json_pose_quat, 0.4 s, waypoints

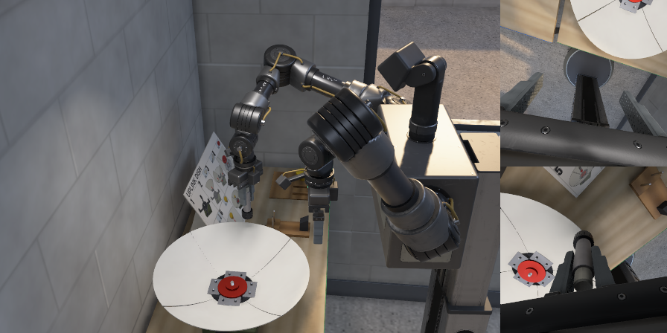R 501 -223 288, 0 0 -100, -60 -80 0, 23. L 300 125 470, 0 0 -100, 0 -100 0, 110. Base. Camera 362 1243 1351, 7 -84 -54, -100 -6 -3
{"right": {"position": [0.501, -0.223, 0.288], "rotation": [0.001, 0.948, -0.318, -0.001], "gripper": 0.023}, "left": {"position": [0.300, 0.125, 0.470], "rotation": [0.000, -1.000, 0.000, 0.000], "gripper": 0.110}, "base": [0.000, 0.000, 0.000]}

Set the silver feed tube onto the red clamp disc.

{"right": {"position": [0.528, -0.066, 0.272], "rotation": [0.000, 0.986, -0.169, -0.003], "gripper": 0.000}}
